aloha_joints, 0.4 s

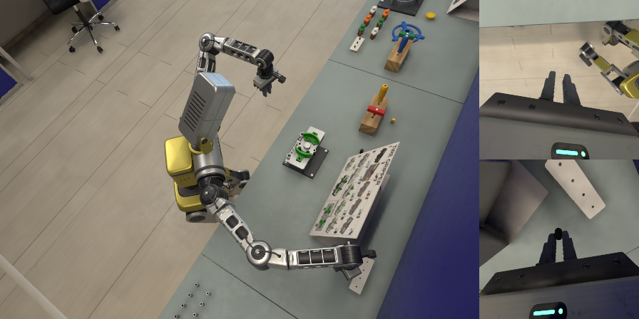R joints 110 66 -104 57 -85 98 -24, 459 -557 90, 1 0 -100, 23 -97 0, 14. L joints -34 129 58 107 -55 94 -12, 375 241 197, -1 0 -100, -86 -51 0, 16. Torso joints 301. Base. Camera 210 -689 1316, -2 48 -88, 97 -19 -13
[-0.600, 2.255, 1.005, 1.874, -0.962, 1.647, -0.204, 0.15, 1.922, 1.159, -1.818, 0.990, -1.490, 1.703, -0.417, 0.12, 0.301, 0.000, 0.000, 0.000]

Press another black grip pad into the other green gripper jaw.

[-0.600, 2.255, 1.005, 1.874, -0.962, 1.647, -0.204, 0.15, 2.088, 1.054, -1.762, 0.878, -1.542, 1.929, -0.580, 0.00, 0.301, 0.000, 0.000, 0.000]
